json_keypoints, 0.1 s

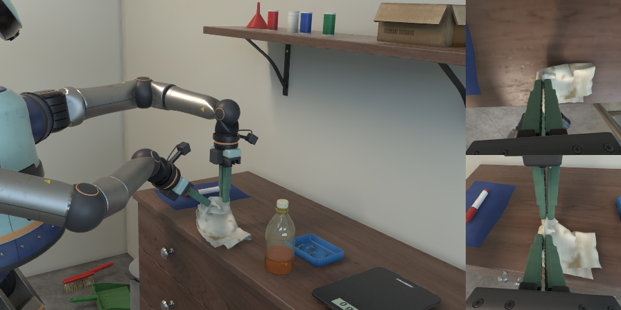R 425 324 85, 46 66 -60, 77 -63 -11, 4. L 468 369 84, 0 -2 -100, 75 -67 1, 3. Camera 727 -935 581, -17 95 -28, 98 19 3
{"right": {"points": [370.0, 244.7, 157.2, 415.7, 331.1, 86.7, 433.8, 316.1, 84.0]}, "left": {"points": [467.7, 371.5, 204.2, 476.5, 361.7, 84.4, 459.1, 377.2, 84.1]}}

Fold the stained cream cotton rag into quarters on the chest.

{"right": {"points": [366.0, 247.2, 149.1, 410.5, 335.8, 80.3, 430.3, 319.4, 76.9]}, "left": {"points": [464.2, 375.4, 197.2, 473.8, 364.9, 77.4, 454.8, 381.9, 77.1]}}
